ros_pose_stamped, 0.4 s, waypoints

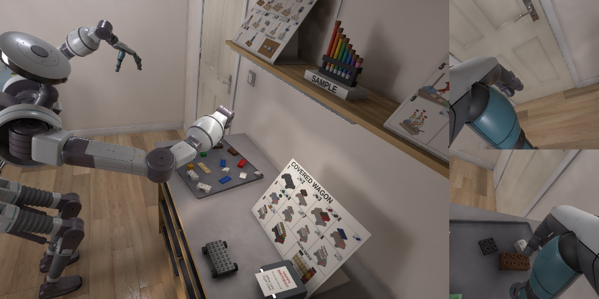R 963 -114 69, -1 -1 -100, 58 82 -1, 31, tips 21 22 153, 21 94 155, 9 54 93. L 600 481 329, 0 0 -100, -98 -18 0, 119, tips 21 14 152, 30 -130 154, 6 -130 154. Camera 269 -1279 866, 46 71 -53, 87 -47 11
right_pose: {position: {x: 0.9633, y: -0.1143, z: 0.0689}, orientation: {x: -0.302, y: -0.953, z: 0.006, w: 0.003}}
right_gripper: {position: 0.0313}
right_thumb: {thumb_x: 0.0212, thumb_y: 0.0224, thumb_z: 0.1532}
right_index: {index_x: 0.0214, index_y: 0.0938, index_z: 0.1547}
right_middle: {middle_x: 0.0086, middle_y: 0.0543, middle_z: 0.0926}
left_pose: {position: {x: 0.5996, y: 0.4809, z: 0.3289}, orientation: {x: -0.767, y: 0.642, z: 0.000, w: 0.000}}
left_gripper: {position: 0.1190}
left_thumb: {thumb_x: 0.0214, thumb_y: 0.0135, thumb_z: 0.1519}
left_index: {index_x: 0.0299, index_y: -0.1296, index_z: 0.1536}
left_middle: {middle_x: 0.0058, middle_y: -0.1302, middle_z: 0.1545}

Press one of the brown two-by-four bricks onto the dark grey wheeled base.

right_pose: {position: {x: 0.9676, y: -0.1070, z: 0.0685}, orientation: {x: -0.420, y: -0.908, z: 0.005, w: 0.000}}
right_gripper: {position: 0.0363}
right_thumb: {thumb_x: 0.0211, thumb_y: 0.0188, thumb_z: 0.1531}
right_index: {index_x: 0.0215, index_y: 0.0964, index_z: 0.1545}
right_middle: {middle_x: 0.0086, middle_y: 0.0548, middle_z: 0.0919}
left_pose: {position: {x: 0.5996, y: 0.4808, z: 0.3290}, orientation: {x: -0.765, y: 0.644, z: 0.001, w: 0.000}}
